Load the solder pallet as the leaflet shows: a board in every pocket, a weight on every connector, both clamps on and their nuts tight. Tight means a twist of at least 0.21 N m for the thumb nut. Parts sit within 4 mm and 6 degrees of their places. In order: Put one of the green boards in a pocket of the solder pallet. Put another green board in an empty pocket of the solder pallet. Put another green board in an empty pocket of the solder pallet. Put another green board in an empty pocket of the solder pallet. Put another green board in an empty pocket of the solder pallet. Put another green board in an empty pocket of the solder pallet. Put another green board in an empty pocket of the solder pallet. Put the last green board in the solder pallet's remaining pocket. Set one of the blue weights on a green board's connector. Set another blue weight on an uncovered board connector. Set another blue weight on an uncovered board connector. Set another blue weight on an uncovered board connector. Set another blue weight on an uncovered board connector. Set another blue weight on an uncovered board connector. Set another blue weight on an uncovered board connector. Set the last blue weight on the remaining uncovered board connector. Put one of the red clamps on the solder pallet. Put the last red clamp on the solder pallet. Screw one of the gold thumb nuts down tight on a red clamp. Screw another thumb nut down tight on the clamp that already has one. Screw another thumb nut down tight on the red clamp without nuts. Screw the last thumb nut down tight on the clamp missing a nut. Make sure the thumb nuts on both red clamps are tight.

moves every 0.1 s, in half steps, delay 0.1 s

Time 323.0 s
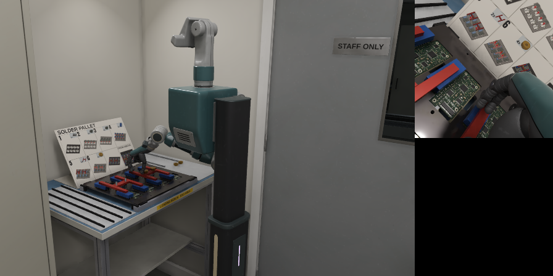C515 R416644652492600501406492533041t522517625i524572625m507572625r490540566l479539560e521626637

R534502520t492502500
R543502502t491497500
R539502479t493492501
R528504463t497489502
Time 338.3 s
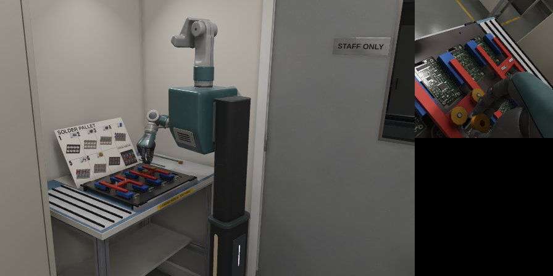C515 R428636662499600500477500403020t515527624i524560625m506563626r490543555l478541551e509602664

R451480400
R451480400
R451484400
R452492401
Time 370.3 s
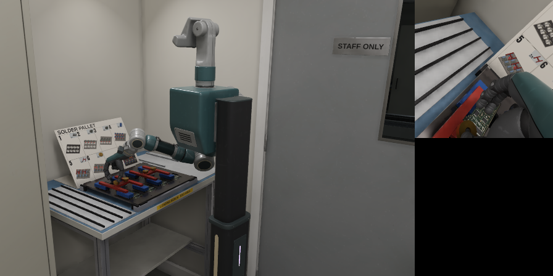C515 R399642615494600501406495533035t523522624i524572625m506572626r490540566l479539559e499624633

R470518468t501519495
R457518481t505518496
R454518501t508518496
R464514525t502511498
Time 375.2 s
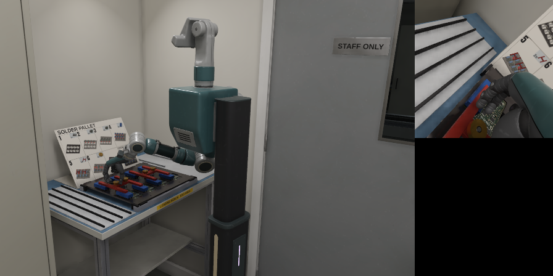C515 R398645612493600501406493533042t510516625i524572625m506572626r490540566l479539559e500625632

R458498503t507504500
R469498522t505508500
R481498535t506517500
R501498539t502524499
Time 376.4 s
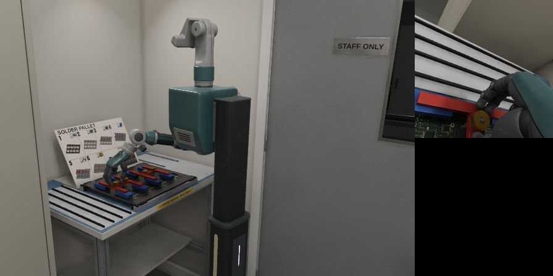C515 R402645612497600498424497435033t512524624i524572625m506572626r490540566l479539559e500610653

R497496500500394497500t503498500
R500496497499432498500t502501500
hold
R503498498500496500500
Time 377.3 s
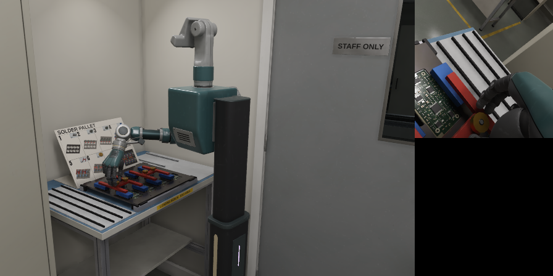C515 R402644612500600499475499403036t515521624i524572625m506572626r490540566l479539559e484601653

R498500497
hold
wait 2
Rt500505500i500496500m500493499
R503500498t500511500i500490500m500488499
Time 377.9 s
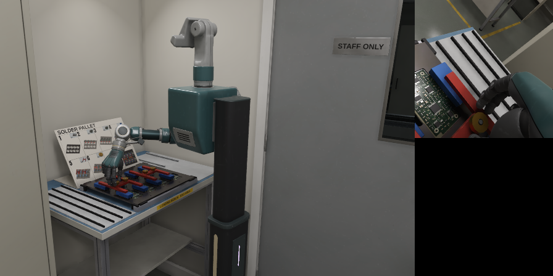C515 R401644612500600499475499403035t515522624i524572625m506572626r490540566l479539559e484601653

Rt500511500i500489500m500488499
Rt500506500i500493500m500498500
Rt501511497i499499499m500495497r500500499l500500499
Rt503524491i498493497m499489494r500500497l501500497
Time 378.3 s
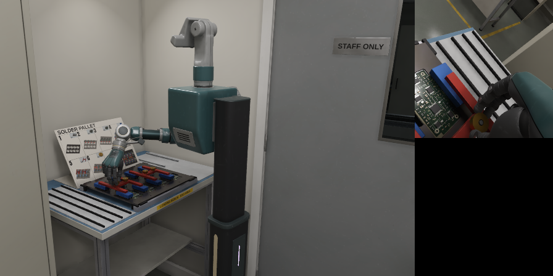C515 R401644612500600499475499403021t515528625i524563626m506565626r490540566l479539559e484601653

Rt503525490i498492496m499487494
Rt502521492i499492497m499488495r500500497l501501497
Rt503523492i499489497m500486495r500500497l501500497
Rl500500498
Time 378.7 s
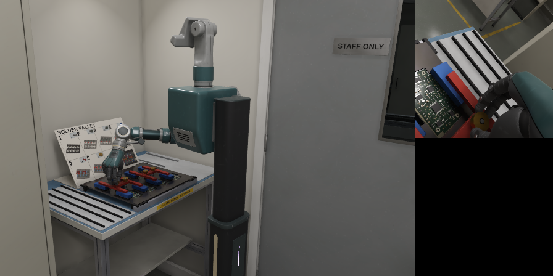C515 R401644612500600499475499403019t515530624i524564624m505565625r491540562l479539556e484601653

Rr499500497l500500498
Rt503525491m500486495l500500498
Rt503529489i498488496m499484494r500501497l500501498
Rt504532486i497487495m499483492
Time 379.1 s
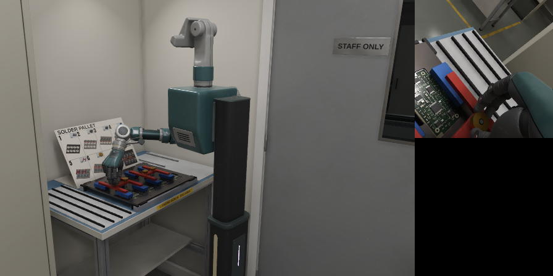C515 R401644612500600499475499403018t515530624i524562625m506564625r490540559l479539553e484601653

R500500497500514500500t504533486i497486495m499482492r500501498l500501499
R498500497500540500500t503526490i498490497m500486494l500501499
R498500497502564499500t504527490r499501499
R498502497502580499500t505530488i498488496m501485493l500501499
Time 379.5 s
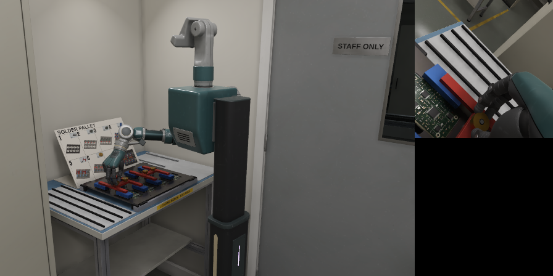C515 R401644612500600499457499410018t513530624i524562625m505563625r490541557l478541552e487603654

R497504500501588502500t507533486i497486495m500483492r500501499
R497504500501592502500m500482492r500501499
R497504500500588500500t511533486
R497502500500578500500
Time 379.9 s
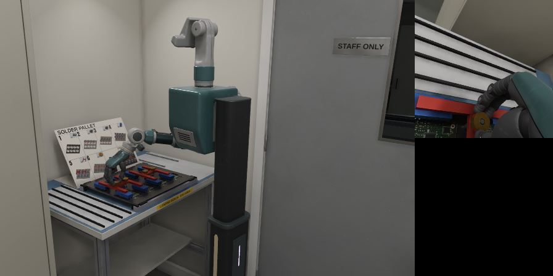C515 R401644612500600499411499454017t507531623i524561625m507564625r490542556l478542551e498609654

R500502500502564499500t516533486m498481491
R500502500503552500500
R500502500503536500500t519533486
R500502500502518499500t521533485
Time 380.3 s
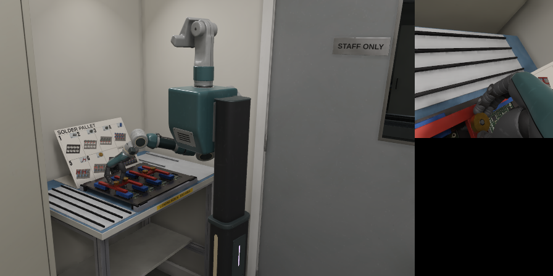C515 R401645612499600499400499495016t504531623i524560624m508564625r490543556l478542551e500616647

hold
Rt523533486
hold
Rt513517496i498494498m498490496
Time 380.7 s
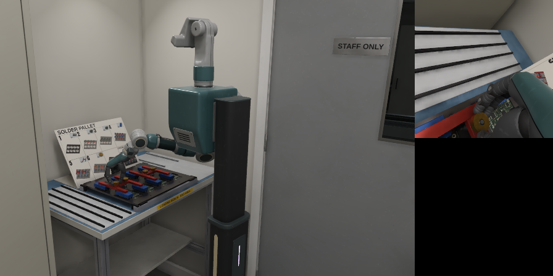C515 R401645612499600499400499499016t505531623i524560624m508564625r490543556l478542551e500617646

R502504499t499500500i500499500m500499500
Rt499499500i500501500m500501500
Ri500501500m500501500
Rt501499500i500502500m500502500
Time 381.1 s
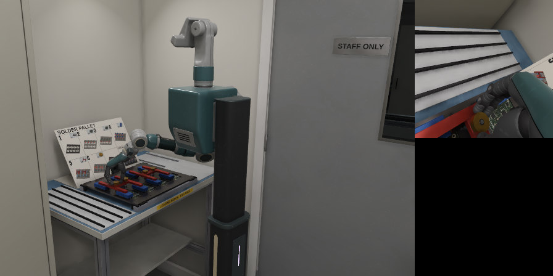C515 R401645612499600499400499499020t504529623i525562625m509566626r490543556l478542551e500617646

R502500499t500498500i500502500m500502500
R500492497t505491500i500509500m499508499r500500503l500499503
R500484497t507492501i500511500r500499504
R506476505500494500500t508494501i498510500m498504500r500498507l501498506
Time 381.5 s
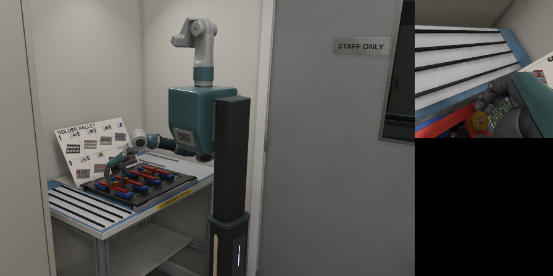C515 R401644613500600500400500500031t507524623i525569625m508571625r490542557l478541552e500617646

R518472522500482500500t505498501i499502500
R528482539500472500500t503500500r500500503l500500503
R532498546500464500500t502500500r500500502l500500502
R527514538500468500500r500500502l500500502
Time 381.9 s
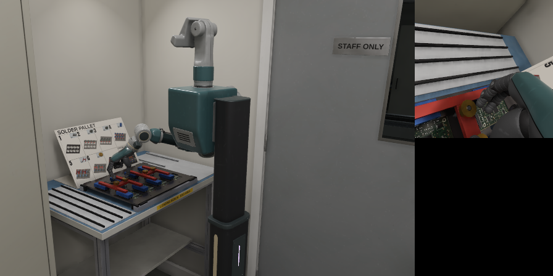C515 R406640619500600500401500484037t514521624i524573625m506573626r490541563l478540557e504613652

R515524521498478501500
R505524504500488500500r500500502
hold
R500502497500498500500
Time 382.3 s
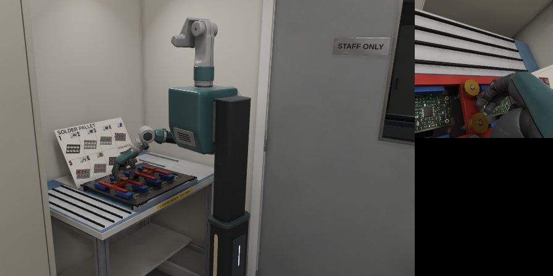C515 R408644623499600500405499470037t514521624i524573625m506573626r490541566l478539559e509611656

hold
hold
Rt501505500i500495500m500494499
Rt501510500i500490500m500488499
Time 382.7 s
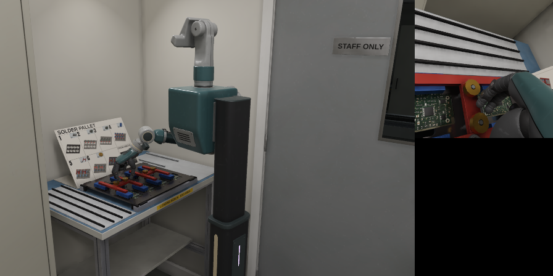C515 R408644623499600499405499470037t515521624i524573625m506573626r490541566l478540559e509610656

Rt500511500i500489500m500488500
Rm500497500
Rt501507497i499500499m500500498r500500499
Rt502520492i498495497m499493495r500500497l501500498
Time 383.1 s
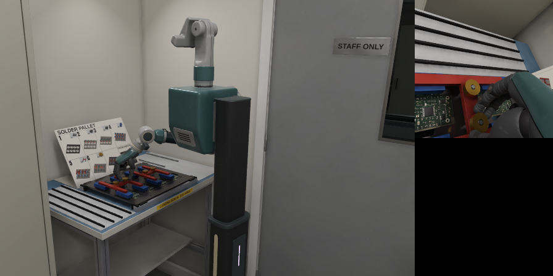C515 R408644623499600499405499470021t515527625i524563625m506564626r490541566l478540559e509610656

Rt503531486i498489495m499486493
Rt503530488i498488496r500500497l501500497
R498498497500518500500t503530488i498486496m500485494r500500497
R498498497500550500500r500500497l500500498
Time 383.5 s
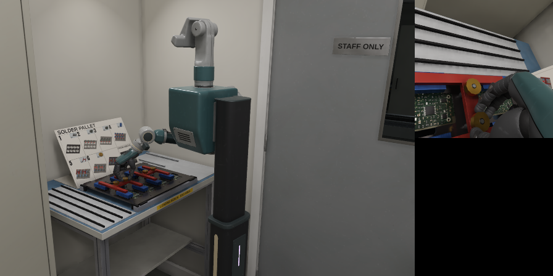C515 R409645623500600499404499471018t516530623i523563624m506564624r490541563l479540556e509611656

R499500498500572500500m499485494r500500497l500500498
R500502500500578500500t505531487i498489495r500500497l500501498
R500502503502572499500
R501502504502558499500t512530488i498491497m499482492r500501497l500501498
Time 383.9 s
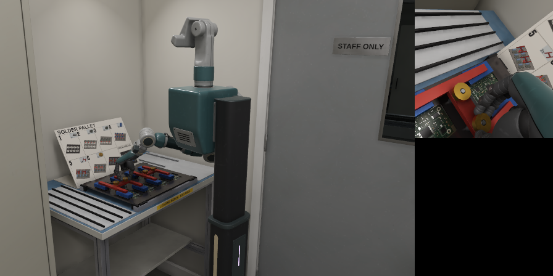C515 R408645623499600498402500521017t507530623i523559623m507566625r490540559l479540554e509618648

R501500504503540500500t515530488i498492497l500501498
hold
R502500503502506499500t518530488m498481492r500501499l500501499
hold
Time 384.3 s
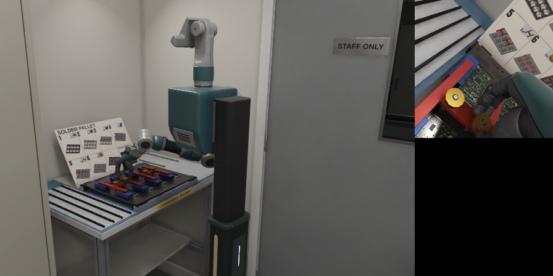C515 R408645623499600499409499542016t506531622i524559624m508565625r490541557l478541552e507622641

Rt519530487i497491496m498481491r499501499
R502502503t509516495i498495498m499490496
Rt498500500i500499500m501500500r500499500
R502504503t498499500i500501500m501501500
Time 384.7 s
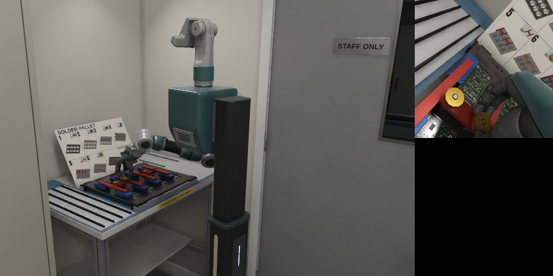C515 R408645623499600499410499543017t508531623i524560624m506566625r490542556l478542551e507622641

Rt499499500m501501500
R502502503t500499500i500502500m500502500
R503498500t500498500i499502500m500503500
R502492499t504490500i500509500m500508500r500500502l500499501
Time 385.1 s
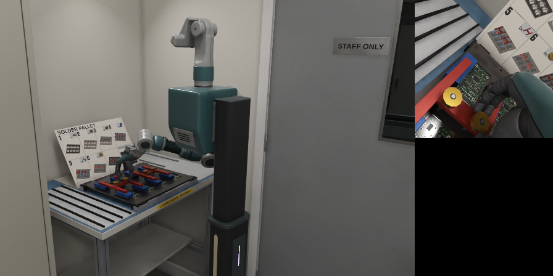C515 R408645624499600499410499544022t506528623i525563624m507568625r490541556l478542551e507622641

R502484496t506488501i500515501m499509500r500499506l501497503
R507472503t506491501i499513501m499506500r500500505l500499503
R520462518t505496501i499506501r500500503l501499505
R538460539i499500500r500500502
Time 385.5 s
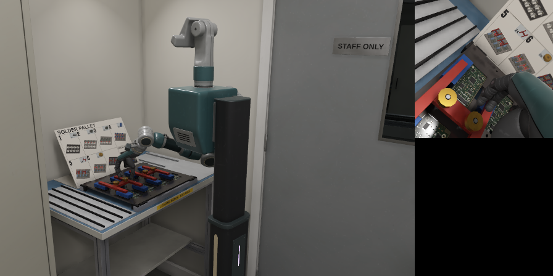C515 R410641625499600499410500543045t512517624i524578625m507577625r490541562l478540554e507621642

R556464556r500500502l501499504e552478546
R567466568r500500502l500500502
R572468574r500500502l500500502
R572470574r500500502
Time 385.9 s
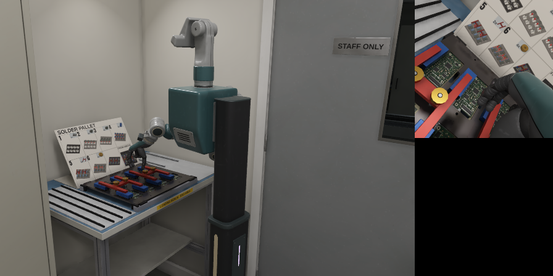C515 R422633638499600499410499543045t514516624i524577625m507577625r490541564l479539559e517617651

R571470572
R571470572
R571470572
R570472571
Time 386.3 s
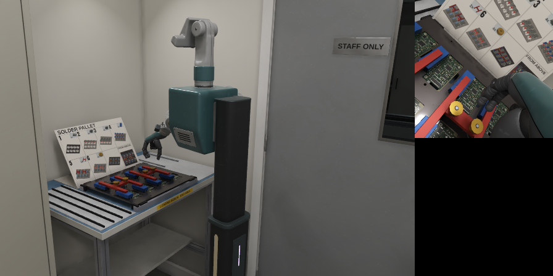C515 R438627655499600499410499543045t514516624i524577625m507577625r490541566l479539560e536609659

R567476568
R555484557
R537496538
R518504519
